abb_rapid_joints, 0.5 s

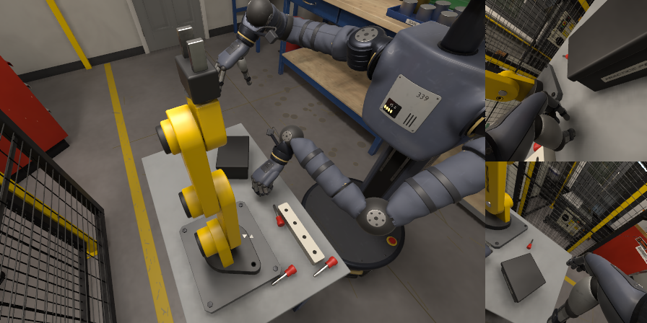R joints 69 75 -41 120 75 -89 39, 481 -347 286, 0 0 -100, 100 0 0, 96, tips 15 -12 123, 21 106 124, 4 106 125, -13 107 122, -28 104 102. L joints 52 -5 -76 86 10 -104 68, 497 -92 18, 0 23 -97, -100 0 0, 8, tips 15 -31 124, 16 -63 125, 6 -43 73, -9 -40 64, -21 -39 57. Torso joints 580. Camera 733 286 726, -25 -59 -77, -90 44 -4
T_ROB_R: MoveAbsJ [68.6,75.1,-41.4,119.6,74.6,-88.6,38.6], vmax, fine, tool0;
T_ROB_R: g_MoveTo 96.0;
T_ROB_R: Set_thumb [15.0,-12.0,123.1];
T_ROB_R: Set_index [21.1,105.6,124.2];
T_ROB_R: Set_middle [4.0,106.2,125.3];
T_ROB_R: Set_ring [-12.5,106.7,121.6];
T_ROB_R: Set_little [-28.1,104.4,102.2];
T_ROB_L: MoveAbsJ [52.0,-4.8,-75.7,85.7,10.0,-104.1,68.0], vmax, fine, tool0;
T_ROB_L: g_MoveTo 7.6;
T_ROB_L: Set_thumb [15.2,-30.6,124.0];
T_ROB_L: Set_index [15.9,-63.0,125.2];
T_ROB_L: Set_middle [6.2,-43.4,72.9];
T_ROB_L: Set_ring [-9.5,-40.0,63.9];
T_ROB_L: Set_little [-21.0,-39.0,56.7];
Set_torso [580.0];

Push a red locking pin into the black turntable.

T_ROB_R: MoveAbsJ [68.5,75.1,-41.4,119.6,74.6,-88.6,38.6], vmax, fine, tool0;
T_ROB_L: MoveAbsJ [52.3,4.1,-78.0,96.0,12.4,-107.1,68.7], vmax, fine, tool0;
T_ROB_L: g_MoveTo 21.6;
T_ROB_L: Set_thumb [14.5,-20.9,124.6];
T_ROB_L: Set_index [15.1,-72.1,125.6];
T_ROB_L: Set_middle [6.1,-43.4,73.2];
T_ROB_L: Set_ring [-9.5,-40.0,65.8];
T_ROB_L: Set_little [-21.0,-39.5,59.3];
